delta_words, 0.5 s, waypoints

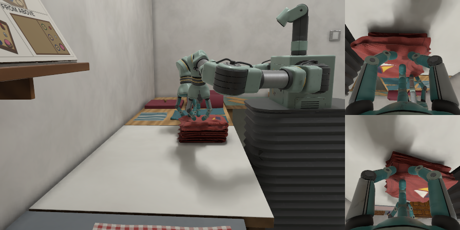R 71 276 1390, 5 97 -25, 94 -13 -32, 31, tips 0 -24 146, 20 11 146, -20 11 146. L 107 252 1228, 2 96 26, -89 14 -44, 28, tips 0 22 146, 19 -11 146, -19 -11 146. Base. Camera 368, 0 20 98, 100 2 0

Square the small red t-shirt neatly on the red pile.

R right 1 up 4 away 4 open 4t500498500i502501500m498502501 L open 1t500500500i501500500m500500500 B500500500
